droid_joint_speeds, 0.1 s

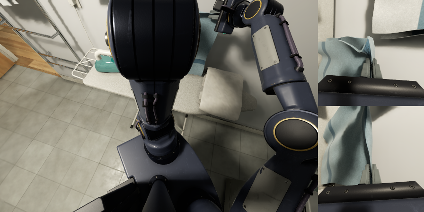R joints -48 72 34 30 -19 41 -97, 451 456 1280, 16 87 -46, 37 37 85, 5. L joints 89 -23 26 109 7 15 74, 282 625 1279, 40 76 -51, 38 37 85, 5. Torso joints 588. Camera 1 58 1584, 20 39 -90, 89 -46 0

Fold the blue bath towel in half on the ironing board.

[0.00, 0.00, 0.00, 0.00, 0.00, 0.00, 0.00, 1.00, 0.00, 0.00, 0.00, 0.00, 0.00, 0.00, 0.00, 1.00, 0.000]
